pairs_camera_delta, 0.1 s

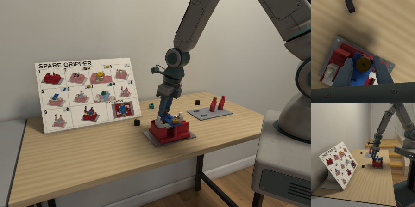R 35 28 859, -20 86 46, 54 -30 78, 37. Base. Camera 415, 1 -94 -34

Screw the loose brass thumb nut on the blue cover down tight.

position x=-1 y=+1 z=+1 rotation rx=-1.8 ry=-17.3 rz=-15.6 | base forward=+0 left=+0 turn_left=+0.0
